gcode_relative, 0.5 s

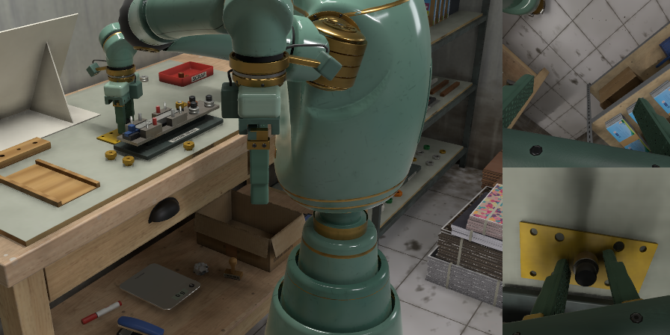R 518 -180 32, 0 0 -100, -22 -98 0, 37. L 184 577 276, 0 0 -100, 0 100 0, 110. Base. Camera 181 1317 638, 2 -90 -43, -100 -1 -1

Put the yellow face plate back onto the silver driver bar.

T1 G91 G1 X-0.5 Y1.0 Z13.0 A0.0 B0.0 C0.0 S13.3
